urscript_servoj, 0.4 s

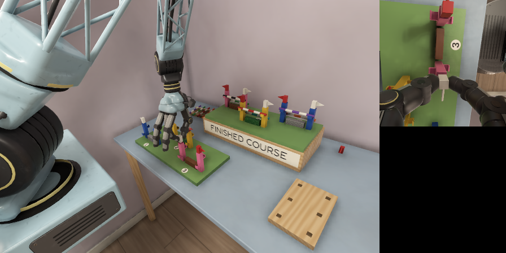R joints 34 43 59 130 -56 51 -114, 497 92 142, -10 -12 -99, -99 0 10, 9, tips 0 -16 176, 30 94 176, 0 16 178, -30 95 176. Torso joints 500. Base. Camera 114 -432 544, 56 66 -50, 72 -69 -12
servoj([0.5859, 0.7446, 1.0317, 2.2750, -0.9795, 0.8896, -1.9841])
rq_move(240)
set_thumb([0.000, -0.016, 0.176])
set_index([0.030, 0.094, 0.176])
set_middle([0.000, 0.016, 0.178])
set_ring([-0.030, 0.095, 0.176])
set_torso([0.500])
set_base([0.000, 0.000, 0.0000])

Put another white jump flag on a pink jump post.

servoj([0.5767, 0.7519, 1.0192, 2.2755, -0.9916, 0.8819, -1.9744])
rq_move(255)
set_thumb([0.000, -0.009, 0.173])
set_index([0.030, 0.094, 0.177])
set_middle([0.000, 0.005, 0.173])
set_ring([-0.030, 0.094, 0.176])
